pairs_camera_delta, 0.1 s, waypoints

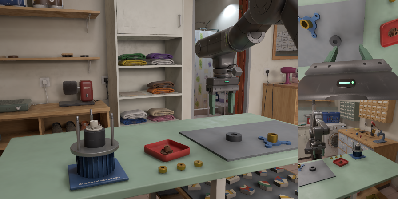R 266 40 922, 1 99 15, -94 6 -34, 68. Camera 318, -1 -99 -16

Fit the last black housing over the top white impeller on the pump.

position x=+54 y=+42 z=+37 rotation rx=+0.7 ry=+0.3 rz=+0.3
